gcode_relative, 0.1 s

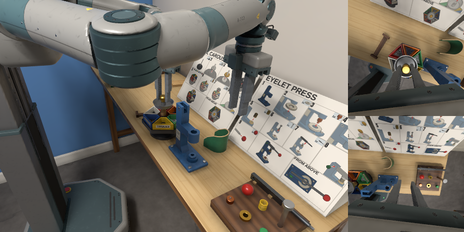R 649 -420 258, 0 0 -100, 18 -98 0, 34. L 488 -131 169, 0 0 -100, 69 -73 0, 30. Base. Camera 331 -933 574, 21 83 -52, 97 -24 1

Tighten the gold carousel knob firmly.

T2 G91 G1 X-0.2 Y-0.5 Z0.0 A0.0 B0.0 C-3.9 S24.9
